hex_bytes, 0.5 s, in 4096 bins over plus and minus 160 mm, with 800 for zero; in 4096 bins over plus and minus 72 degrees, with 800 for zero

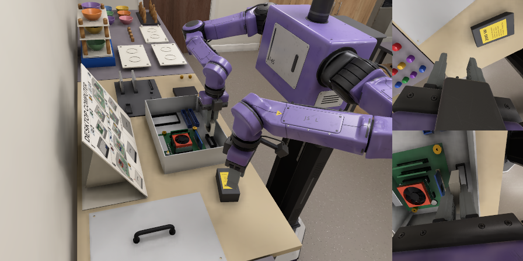R 103 633 850, 0 100 0, 95 0 31, 14. L 152 569 522, 0 100 0, 47 0 88, 40. Base. Camera 740, 5 62 78, 100 -8 0

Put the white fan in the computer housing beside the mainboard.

7ED81C87C800800800FF280080080080080080093E800800800
